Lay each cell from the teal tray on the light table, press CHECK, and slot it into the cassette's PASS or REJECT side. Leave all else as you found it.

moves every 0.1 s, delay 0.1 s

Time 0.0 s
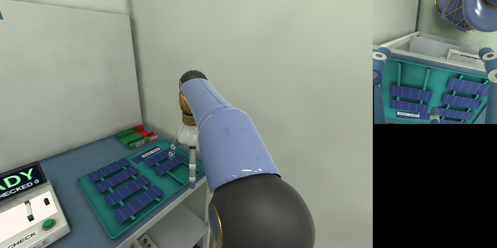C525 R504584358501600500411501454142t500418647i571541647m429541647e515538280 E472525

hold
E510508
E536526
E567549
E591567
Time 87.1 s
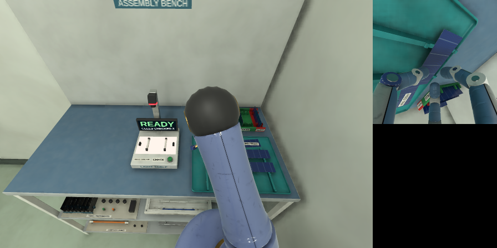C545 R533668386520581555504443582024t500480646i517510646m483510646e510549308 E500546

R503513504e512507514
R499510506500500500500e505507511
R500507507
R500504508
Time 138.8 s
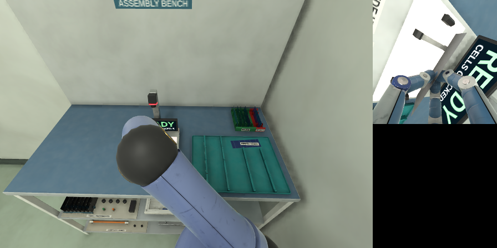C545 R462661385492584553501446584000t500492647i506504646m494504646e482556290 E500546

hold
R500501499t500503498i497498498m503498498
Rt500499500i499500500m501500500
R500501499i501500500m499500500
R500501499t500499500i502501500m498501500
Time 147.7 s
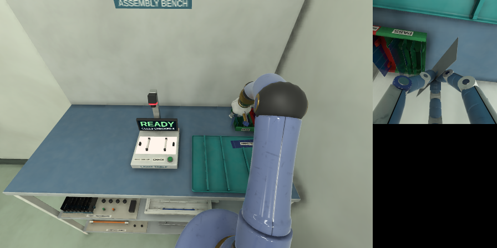C545 R568650416501590544408484535000t500493647i506505646m493505646e546554318 E500546

R558503528500482493500e538539521
R551502524501485494500
R540503519501488495500
R525506513501492497500
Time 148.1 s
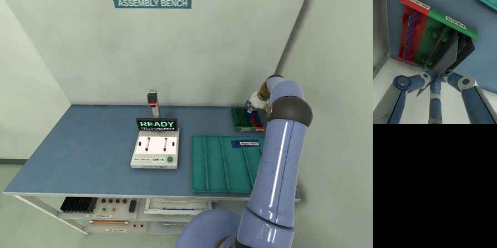C545 R591650427498590543401493511000t500493647i506505646m494505646e561570327 E500546

R513509508501496498500
R505506504501498499500
hold
hold
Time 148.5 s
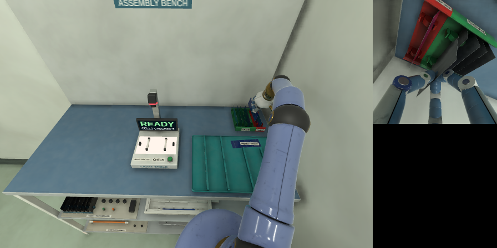C545 R597653430498590543400495505000t500493647i506505646m494505646e567579330 E500546

hold
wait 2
R498511499501502497500
R497521498502503495500
R497522498
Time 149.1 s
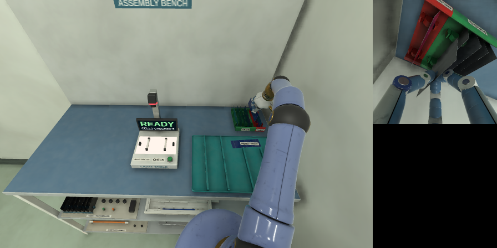C545 R597655430500590544400497506000t500493647i506505646m494505646e566578330 E500546

R500518499
R501514500
R500510500
R500507498
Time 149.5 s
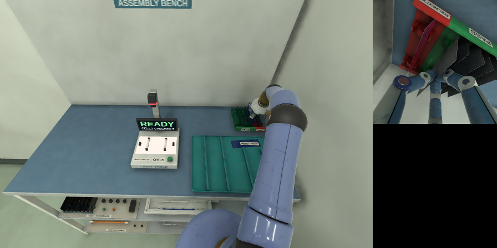C545 R596663430503589545400499508000t500493647i506505646m494505646e565579331 E500546

R500505496
R500504497
R500505500498500500500
R500506502496500500500
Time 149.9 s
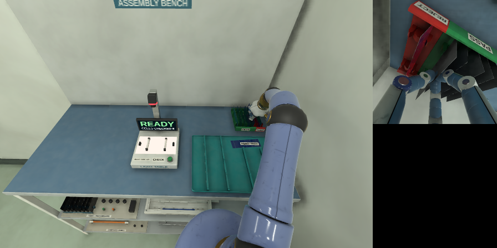C545 R596665429503589545400500508000t500493647i506505646m494505646e566579331 E500546

R500507503496500500500
R499507503496500500500
R499505503497500500500
R499503501498500500500
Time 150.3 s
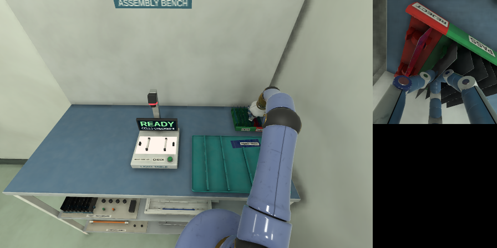C545 R596668430503592540400500508000t500492647i506505646m494505646e565585334 E500546

R500501500
hold
hold
Rt500505497i496497497m504497497
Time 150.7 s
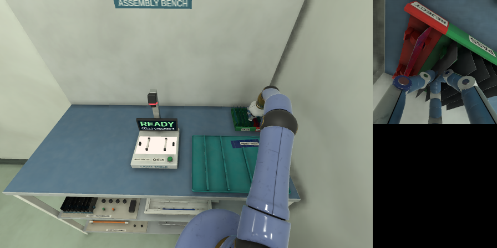C545 R596669430503592538400500508000t500492647i506505646m493505646e565587335 E500546

Rt500502499i499499499m501499499
Rt500499500i501500500m499500500
Rt500499500i501501500m499501500
Rt500498500i502501500m498501500
Rt500498500i503502500m498501500
Rt500494499i506503500m495503500
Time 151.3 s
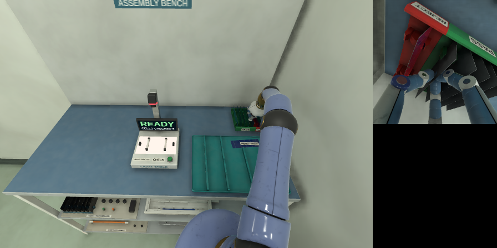C545 R596669430503593538400500507003t500490647i507505646m491506646e565587334 E500546

Ri508504501m496502500
Ri508505502
Rt500499500i507505502
Ri506505502
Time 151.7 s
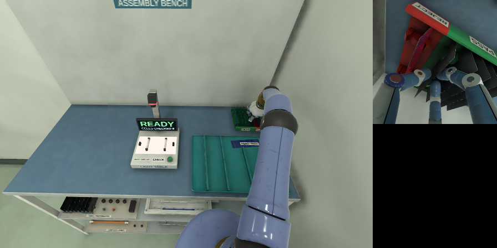C545 R597669430503593538400500507013t500484646i512505645m487508646e565587334 E500546

R499500500i505506502
R500499500
R500494500
R499487500
R498480499500501500500i501504501
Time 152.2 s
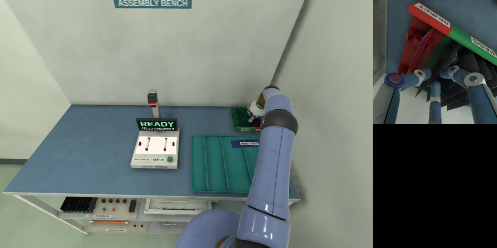C545 R597668430503593538400500507016t500484646i516508647m487508646e565587334 E500546

R499477498500502500500
R499477494499506501500i497498499
R496480488497511502500i497496499
R493488482495518503500i497496499
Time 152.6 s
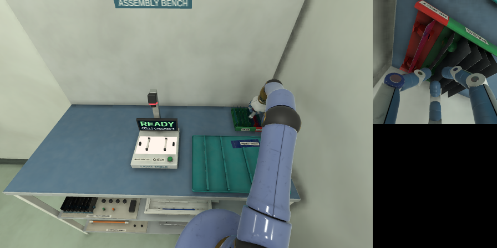C545 R596659429504593537401499512018t500484647i516511648m487508646e564581333 E500546

R492497476494524504500
R491504470493528506500
R490506466493531507500
R490507465494532508500
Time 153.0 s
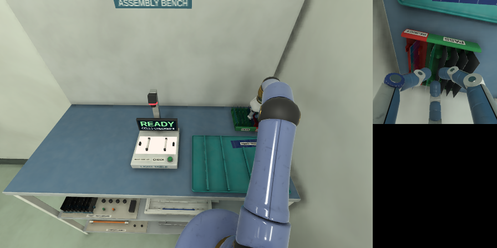C545 R593657419508596528410495544015t500484647i513507647m487508646e557572330 E500546

R489508465495533509500
R490509465496533510500e486485493
R490509465497533510500
R490509466498531510500
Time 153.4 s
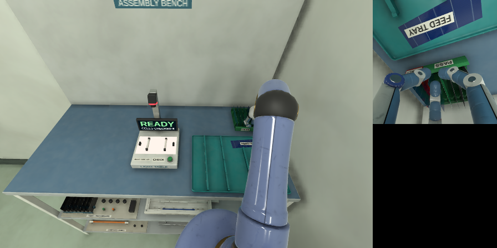C545 R588661403506598519442489581015t500484647i513507646m487508646e550564326 E500546

R491507467499529510500
R493507474500524508500
R495508481500518506500
R496512488500511504500
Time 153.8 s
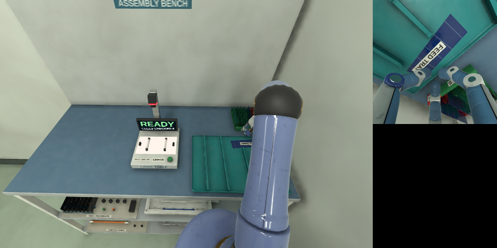C545 R583664390500599517483484597015t500484647i513507646m487508646e547558322 E500546

R498515494500506502500
R500511498
hold
hold
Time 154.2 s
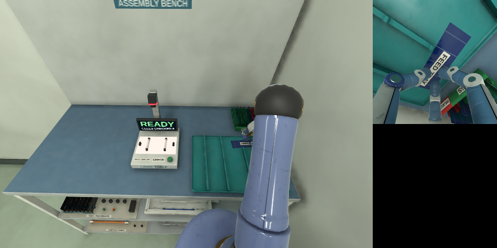C545 R582670387499599517494483598015t500484647i513507646m487508646e548558322 E500546

hold
Rm499500500
Rt500491504i508505504m491504504
Rt500469507i527516507m473515507
Rt500448503i545526503m455526503
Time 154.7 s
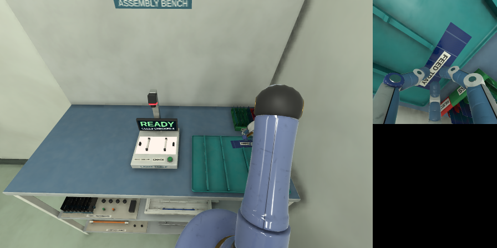C545 R582670387499599517494483598026t500479649i518510649m482510649e548558322 E500546

Rt500448496i547527496m453527496
Rt500464493i533519493m467519493
Rm483510495
hold
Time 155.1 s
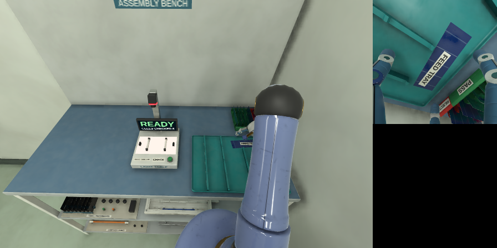C545 R582670387499599517494483598140t500420648i567539648m433539648e548558322 E500546

hold
Rt500501500i500500499
R500500500t500512500i495497500m505497500
Rt500513500i490494500m510494500
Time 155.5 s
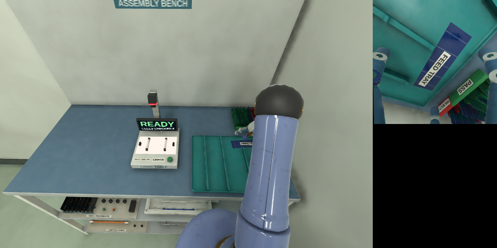C545 R582670387499599517494483598142t500419647i570540647m429541647e548558322 E500546

R500501501t500511500i490494500m510494500
R501502500t500507500i490495500m509495500
R501503500501500500500t500505500i490495500m509495500
R500503500t500504500i490494500m509495500
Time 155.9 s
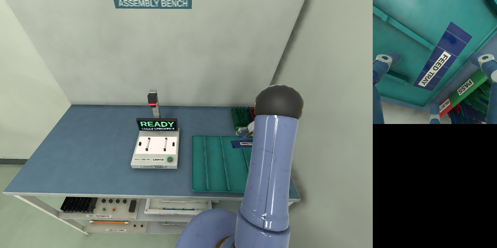C545 R582670387499599517494483598117t500434647i557533647m442534647e548559322 E500546

R500502501t500505500i490494500m509495500
R500502501t500507500i490494500m509495500
R501503500501500500500t500508500i490494500m509495500
R501504500t500508500i490494497m509494500
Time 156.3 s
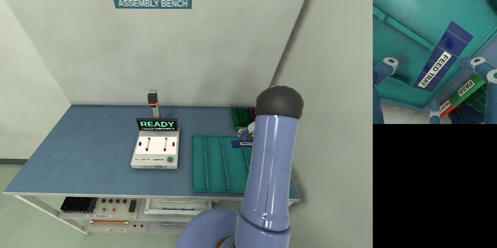C545 R583672387499598518494482598094t500441647i545526647m453527647e549559322 E500546

R501504501t500508500i490494493m510494497
R501503501501500500500t500508499i490494488m510494492
R501503500t500508500i490494489m510494489
R501503500t500510495i492495493m510494489
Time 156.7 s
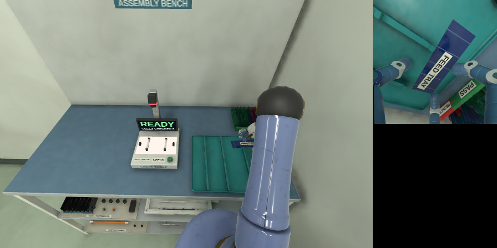C545 R583673387499598519494481598066t500451647i531518637m466519642e550560323 E500546

Rt500511491i496498497m508496493
R501502501501500500500t500512488i497499499m503498497
R500502500t500512491m502499499
R500502500t500506499i497498499m504498498
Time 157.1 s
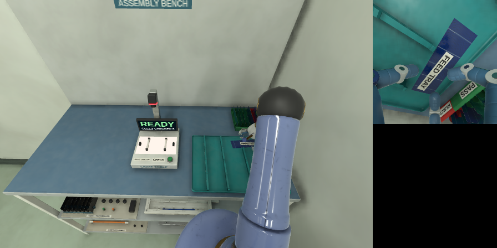C545 R583675388499598520494480598045t500466636i525514633m474515633e550560323 E500546

Rt500496504i500499500m501499500
Rt500498499
Rt500502496
Rt500505496
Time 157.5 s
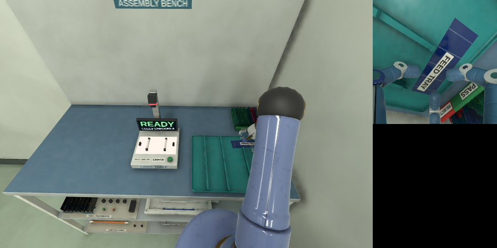C545 R583675388499598520494480598043t500467635i524513632m476514633e551560323 E500546

Rt500500499i499500499m501500499
Rt500503498i496498498m504498498
Rt500504499i498499500m503499500
R499502499499500500500t500510500i494497501m507496501
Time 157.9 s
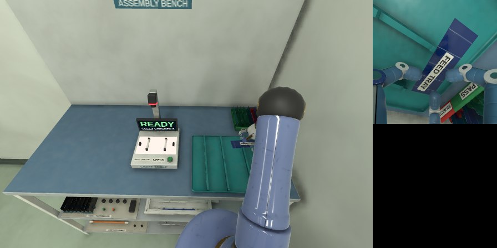C545 R583675388499598520494480598037t500471632i522512631m478513632e551560323 E500546

R499505498497500500500t500506501i497498501m503498501
R500507498496500500500t500501499i497499499m503498498
R501507497495500499500t500499500i498499500m502499500
R501507496494500499500t500503500i496498500m504498500
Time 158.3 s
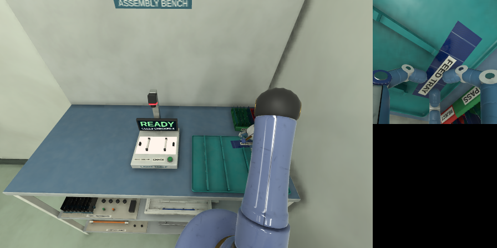C545 R583677387499599516494484599027t500477632i518511632m482510632e550562325 E500546

R500507496495500500500
R500506497496500500500t500505500i497498500
R501504497t500500499i499500500
R500502499499500500500t500502499i497498498m503498498
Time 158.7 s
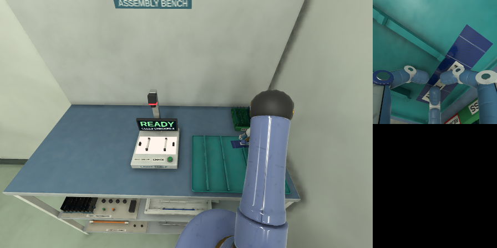C545 R583680385499600509494491599019t500482632i515509632m485508632e549565327 E500546

R500501500t500501500i499499500m501500500
Rt500501500m501499499
Rt500502499i497498498m503498498
Rt500500501i499500500m500500501
R500501500t500502500i497499499m502499500
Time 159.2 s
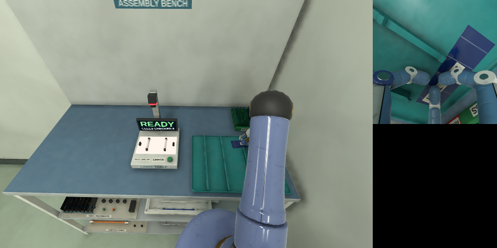C545 R583680385499600509494491599014t500483631i512507631m488507631e549566328 E500546

R500502500t500501501i502501502m498501502
R500502500m498501501
R500502500
R500502499
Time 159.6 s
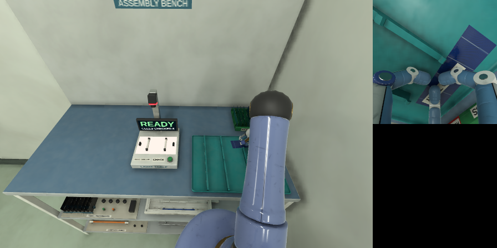C545 R583681385499600509494491599015t500484632i513508632m487508632e549566328 E500546

R500502499
R500502500
R500502500
R500500500
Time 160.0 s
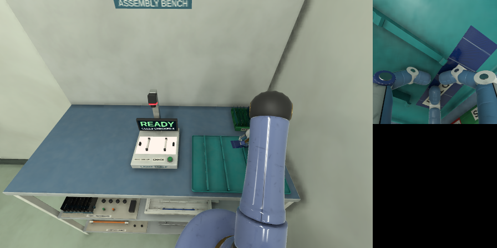C545 R583682385499600509494491599016t500484632i514508633m486508632e549566328 E500546

Rt500499501
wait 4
R501500500
R501500500499500499500
R500501500
R500502501498500500500
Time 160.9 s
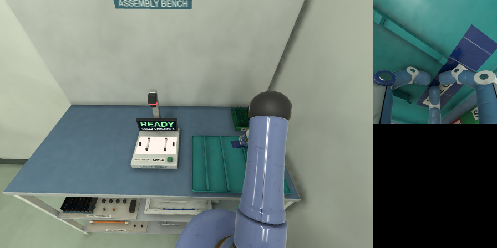C545 R583682385500600508494492600016t500484633i514508633m486508632e549567328 E500546

R500502501498500500500t500499501
R500501501498500500500
R500501502
R500501502499500500500
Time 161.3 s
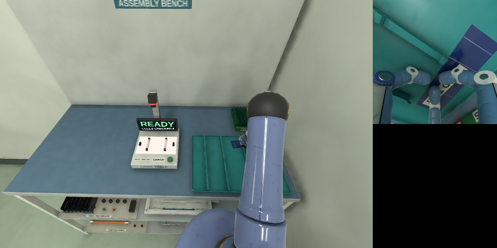C545 R584682385500600505494495600016t500484632i514508633m486508632e549568330 E500546

Rt500499501
R499501502
hold
hold
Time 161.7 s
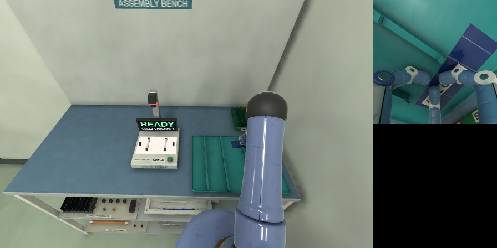C545 R583682385500600504494496600017t500483633i514508633m486508632e548569330 E500546

hold
Rt500500501
hold
Rt500501500
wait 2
R500501502
Rt500500501
R500501503
hold
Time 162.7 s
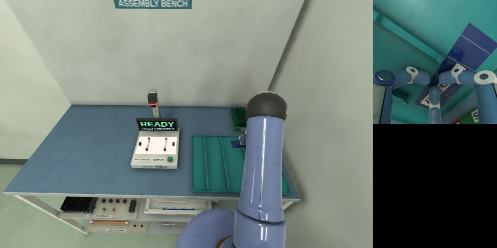C545 R583682386500600504494496600016t500484632i514508633m486508632e548569330 E500546

R499501503
R499501503
R500501503
R500500503
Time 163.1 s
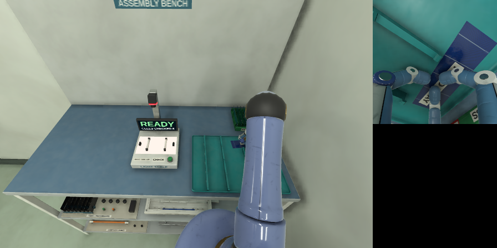C545 R583682387500600504494496600016t500484633i514508633m486508632e548569331 E500546

R500501503
R499501502
hold
R500500501
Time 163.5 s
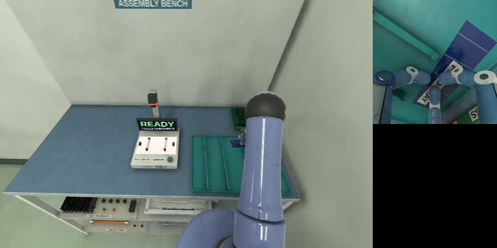C545 R583682388500600504494496600016t500484633i514508633m486508632e548570331 E500546

hold
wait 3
R499501502
R499501503
R500500503
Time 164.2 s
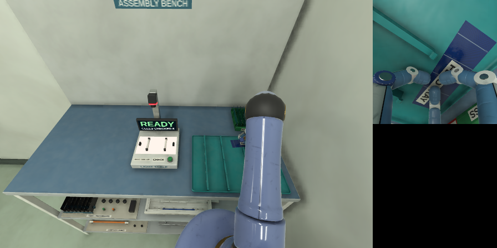C545 R583682388500600504494496600016t500484633i514508633m486508632e548570331 E500546

R500500503
R500501503t500501500
hold
R500500502
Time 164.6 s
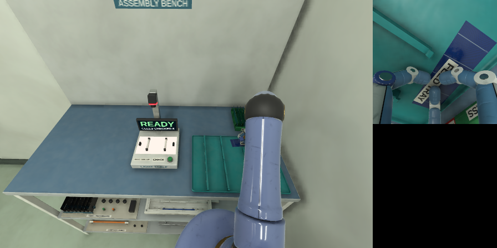C545 R583682389500600504494496600016t500484633i514508633m486508632e548571332 E500546

R500500502
R500501501t500499500
hold
Rt500499500
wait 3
R500501500t500499501
hold
hold
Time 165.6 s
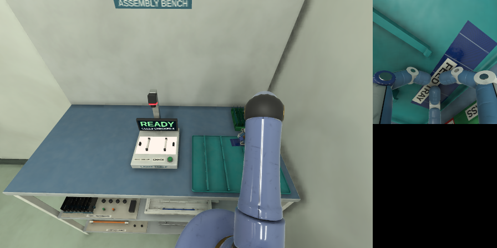C545 R583682390500600504494496600016t500484632i514508633m486508632e548571332 E500546

R500501501t500498501
R500501502500502500500
R500502503500503500500
R500501503501503500500
R501501503501502500500
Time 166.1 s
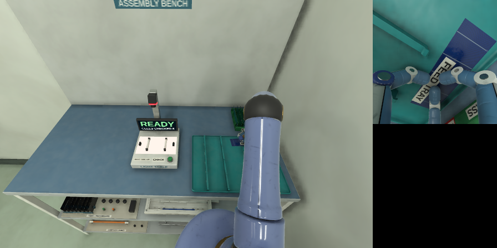C545 R583682391500600504497496600017t500483632i514508633m486508632e548572332 E500546

R501501503500502500500
R501501503500503500500t500500502
R500501503500503500500
R500501503500503500500t500500502
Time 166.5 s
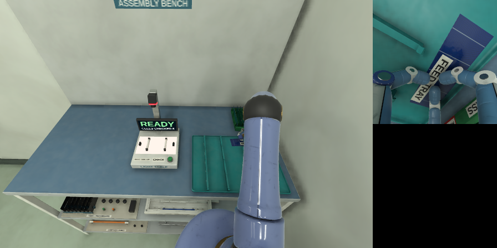C545 R583682392500600504501496600016t500483632i514508633m486508632e548573333 E500546

R501501503501503500500
R501502503501502500500
R500501502
hold
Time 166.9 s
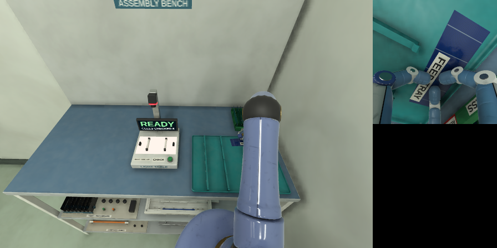C545 R584682393500600505504495600016t500484633i514508633m486508632e548573333 E500546

hold
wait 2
R500498500
R501496500t500499501
R501496500
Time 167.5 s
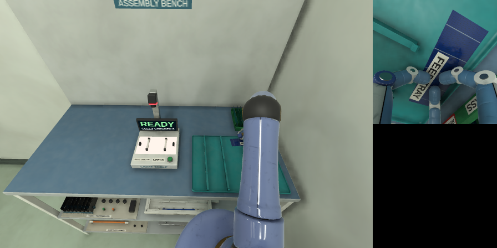C545 R584681393500600505504495600016t500484634i514508633m486508632e548573333 E500546

Rt500500499
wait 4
R499500500
hold
hold
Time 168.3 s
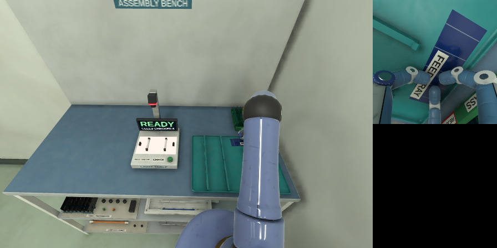C545 R584681393500600505504495600016t500484633i514508633m486508632e548573333 E500546

hold
R500496500t500495500i505503500m495503500
R500492500t500489500i510506500m490506500
R499493501502500500500t500485501i514508501m486508501
R499497502504499500500t500485506i515509508m485509508
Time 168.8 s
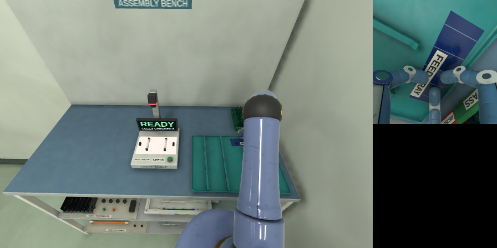C545 R583679393500600505504495600026t500478633i518510633m482510632e547572332 E500546

R499498504506498500500t500483513i515509513m485509513
R498497504506498500500t500487511i512507511m489507511
R498496504505499500500
R498498503504499500500t500495502m498501502
